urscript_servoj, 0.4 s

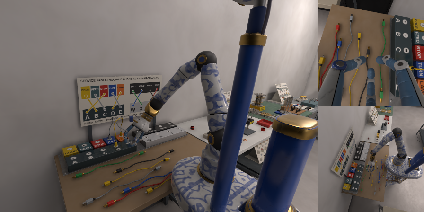R joints 19 24 38 124 43 31 0, 425 236 151, 3 60 -80, 93 -31 -20, 27, tips 0 -22 147, 18 11 146, -18 11 146. Torso joints 577. Base. Camera -284 596 611, 76 -58 -30, -59 -81 6
servoj([0.3379, 0.4190, 0.6586, 2.1706, 0.7489, 0.5474, 0.0065])
rq_move(207)
set_thumb([0.000, -0.022, 0.147])
set_index([0.018, 0.011, 0.146])
set_middle([-0.018, 0.011, 0.146])
set_torso([0.577])
set_base([0.000, 0.000, 0.0000])

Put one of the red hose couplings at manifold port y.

servoj([0.2842, 0.5457, 0.7792, 2.3558, 1.1433, 0.3817, 0.1954])
set_index([0.019, 0.011, 0.146])
set_base([0.000, 0.000, -0.0005])
